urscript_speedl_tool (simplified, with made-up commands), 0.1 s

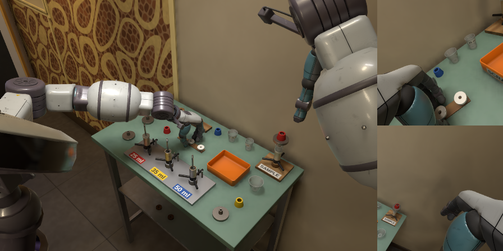R 261 389 550, 0 100 0, 75 0 66, 119, tips 21 -13 152, 30 130 154, 6 130 155. L -10 910 1013, -1 100 0, -74 -1 -67, 35, tips 21 -30 154, 33 -86 155, 9 -86 155. Base. Camera 934, -1 63 77, 100 2 0

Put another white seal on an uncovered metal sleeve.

right: speedl(in_tool([0.000, 0.000, 0.000, 0.00, 0.00, 0.00]), a=5)
right: rq_move(0)
right: set_thumb([0.000, 0.000, 0.000])
right: set_index([0.000, 0.000, 0.000])
right: set_middle([0.000, 0.000, 0.000])
left: speedl(in_tool([0.000, 0.000, 0.000, 0.00, 0.00, 0.00]), a=5)
left: rq_move(203)
left: set_thumb([0.000, 0.000, 0.000])
left: set_index([0.000, 0.013, 0.000])
left: set_middle([0.000, 0.014, 0.000])
set_base([0.000, 0.000, 0.00])
